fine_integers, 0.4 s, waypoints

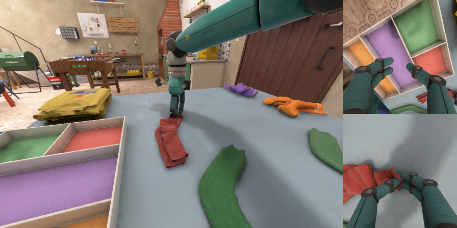R 599 -146 15, 1 0 -100, 84 -55 1, 0, tips 0 -7 143, 12 8 145, -12 8 145. L 419 241 143, 0 0 -100, 87 -50 0, 27, tips 0 23 146, 12 -22 147, -12 -22 147. Base. Head -14 29. Camera 196 -23 243, 85 -22 -48, -25 -97 0
59869,-14634,1534,27582,14950,78,0,0,-684,14252,1151,819,14514,-1151,804,14467,41924,24077,14276,27184,15737,-52,2745,0,2276,14554,1151,-2176,14652,-1151,-2181,14656,0,0,0,-2513,4983

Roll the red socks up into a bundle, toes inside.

58631,-14134,3648,26702,15455,675,0,0,-511,14226,1151,340,14418,-1151,352,14426,41971,24066,14295,27185,15736,-49,2746,0,2287,14551,1151,-2187,14646,-1151,-2159,14652,2,-12,0,-2510,4988
